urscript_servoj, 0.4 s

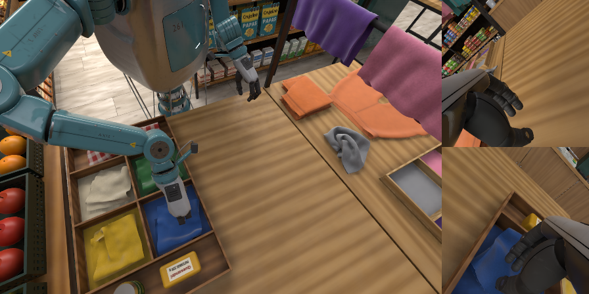R joints 79 77 -105 112 29 -60 100, 452 -451 797, 0 0 -100, 78 -63 0, 20, tips 15 21 125, 21 58 126, 4 54 126. L joints 20 5 -50 127 -14 -96 34, 395 8 852, 9 -2 -100, -97 22 -9, 31, tips 15 -24 124, 21 -70 125, 4 -70 125. Torso joints 275. Base. Camera 602 -534 1379, -26 47 -85, 84 53 4
servoj([1.3872, 1.3499, -1.8303, 1.9489, 0.5128, -1.0532, 1.7510]) # right
rq_move(201) # right
set_thumb([0.015, 0.021, 0.125]) # right
set_index([0.021, 0.058, 0.126]) # right
set_middle([0.004, 0.054, 0.126]) # right
servoj([0.3514, 0.0869, -0.8683, 2.2138, -0.2393, -1.6793, 0.5902]) # left
rq_move(173) # left
set_thumb([0.015, -0.024, 0.124]) # left
set_index([0.021, -0.070, 0.125]) # left
set_middle([0.004, -0.070, 0.125]) # left
set_torso([0.275])
set_base([0.000, 0.000, 0.0000])

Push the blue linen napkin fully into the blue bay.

servoj([1.3595, 1.3299, -1.8358, 1.9234, 0.4859, -1.0346, 1.7788]) # right
rq_move(246) # right
set_thumb([0.015, 0.032, 0.124]) # right
set_index([0.021, 0.050, 0.126]) # right
set_middle([0.004, 0.050, 0.125]) # right
set_base([0.000, 0.000, 0.0003])
